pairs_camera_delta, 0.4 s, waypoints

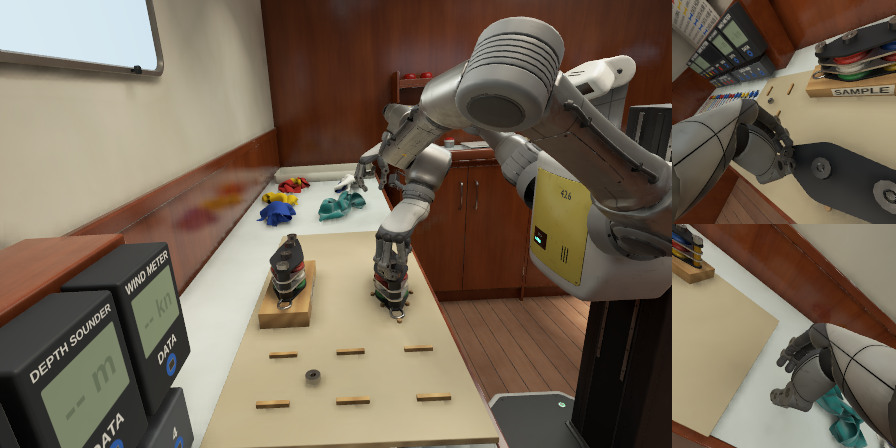R 122 -124 1268, 6 95 32, -100 6 3, 35, tips 14 25 134, 26 76 135, 7 76 135, -11 44 71. L 121 95 792, 6 95 32, 67 -28 69, 17, tips 16 -34 134, 26 -67 135, 6 -67 134, -11 -47 60. Base. Camera 1269, -6 -95 -32

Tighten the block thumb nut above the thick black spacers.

R: position x=+0 y=+0 z=+0 grip=-1 thumb thumb_x=+0 thumb_y=+0 thumb_z=+0 index index_x=+0 index_y=+0 index_z=+0 middle middle_x=+0 middle_y=+0 middle_z=+0 ring ring_x=+0 ring_y=+0 ring_z=+0 | L: position x=+0 y=+1 z=+0 rotation rx=+3.5 ry=+49.3 rz=+16.5 grip=-15 thumb thumb_x=+1 thumb_y=-13 thumb_z=-4 index index_x=-2 index_y=+4 index_z=-1 middle middle_x=+0 middle_y=+4 middle_z=-2 ring ring_x=+0 ring_y=+0 ring_z=+0 | base forward=+0 left=+0 turn_left=+0.0
